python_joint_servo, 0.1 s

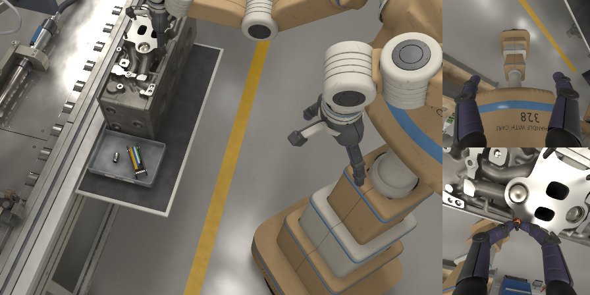R joints 33 30 27 65 25 -106 55, 374 -629 1103, 4 -3 -100, -46 -89 1, 7, tips 0 -11 146, 0 13 146. L joints 151 -18 -134 74 -12 80 -53, 312 -24 1416, -18 0 -98, 0 -100 0, 126, tips 0 75 146, 0 -74 147. Torso joints 760. Camera 681 193 2117, -25 -39 -88, -86 50 2
right.servo_j([0.584, 0.525, 0.475, 1.130, 0.436, -1.859, 0.953])
right.gripper.move(0.007)
right.move_thumb(0.000, -0.011, 0.146)
right.move_index(0.000, 0.013, 0.146)
left.servo_j([2.627, -0.312, -2.336, 1.289, -0.206, 1.397, -0.924])
left.gripper.move(0.126)
left.move_thumb(0.000, 0.075, 0.146)
left.move_index(0.000, -0.074, 0.147)
torso.move(0.760)

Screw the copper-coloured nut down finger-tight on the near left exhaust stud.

right.servo_j([0.612, 0.547, 0.383, 1.070, 0.667, -1.852, 1.306])
right.gripper.move(0.000)
right.move_thumb(0.000, 0.000, 0.141)
right.move_index(0.000, -0.003, 0.139)
left.servo_j([2.625, -0.314, -2.337, 1.285, -0.205, 1.399, -0.924])
